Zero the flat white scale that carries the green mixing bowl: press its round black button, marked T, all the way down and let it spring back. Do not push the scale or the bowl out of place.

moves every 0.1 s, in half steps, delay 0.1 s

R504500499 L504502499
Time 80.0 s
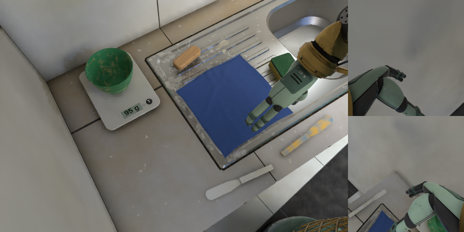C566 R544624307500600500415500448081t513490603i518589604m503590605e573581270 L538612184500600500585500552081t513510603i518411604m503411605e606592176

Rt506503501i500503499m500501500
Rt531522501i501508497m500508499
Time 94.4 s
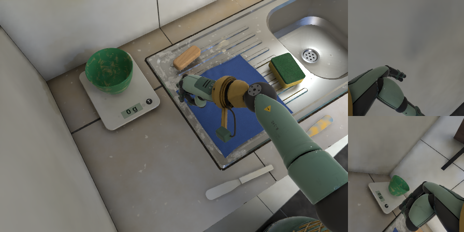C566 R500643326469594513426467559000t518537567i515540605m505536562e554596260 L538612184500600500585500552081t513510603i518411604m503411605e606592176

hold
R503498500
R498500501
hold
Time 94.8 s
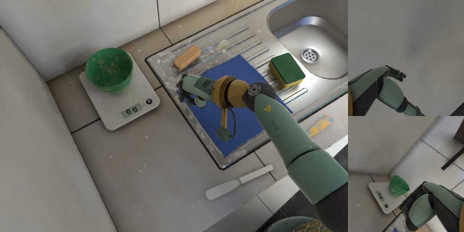C566 R500643326469594513426467559000t518537567i515540605m505536562e554596260 L538612184500600500585500552081t513510603i518411604m503411605e606592176

hold
R504498499
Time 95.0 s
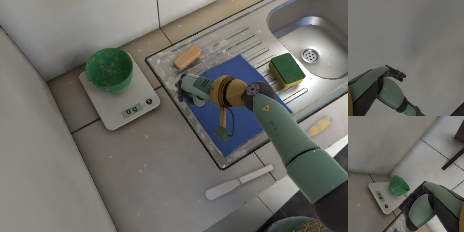C566 R500644326469594513426467559000t518537567i515540605m505536562e553596261 L538611184500600500585500552081t513510603i518411604m503411605e606592176

hold
Rt500500501i499502500
Rt499499511i499512503m500500507
Rt498488530i500527504m499508525
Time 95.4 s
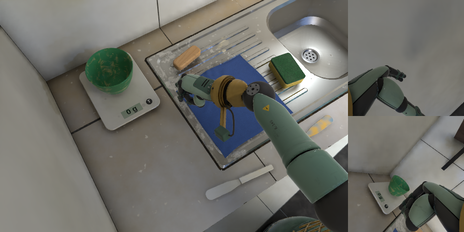C566 R500643326469594513426467559000t518537567i515540605m505536562e554596260 L538612184500600500585500552081t513510603i518411604m503411605e606592176

Rt496465535i500539501m498531539
Rt496455525i503535498m499551534
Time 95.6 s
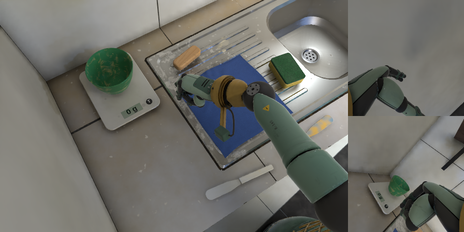C566 R500643326469594513426467559002t516533587i514557608m504538579e554596260 L538611184500600500585500552081t513510603i518411604m503411605e606592176

Rt498465510i504526496m499539519
Rt499481499m500524503
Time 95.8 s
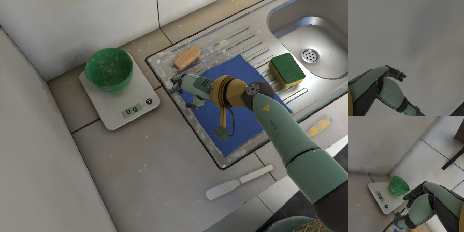C566 R500643326469594513426467559046t514510604i515574608m503562602e553596260 L538612184500600500585500552081t513510603i518411604m503411605e606592176

Rt499492498m500511499
hold
